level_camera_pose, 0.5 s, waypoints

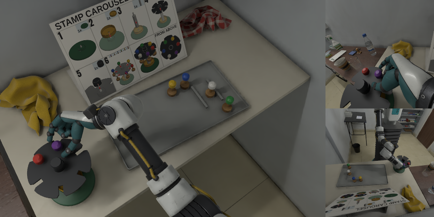R -270 738 331, -55 59 -59, -73 0 68, 33, tips 16 13 125, 15 78 125, 6 44 74, -10 40 66, -22 39 59. Base. Camera 885, 1 85 52, 100 -2 0
R432685333445559441427500568033t500500500i500500500m500500500r500500500l500500500 B500500500

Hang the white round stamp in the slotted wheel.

R438680338444559442428500570027t492506498m500500499
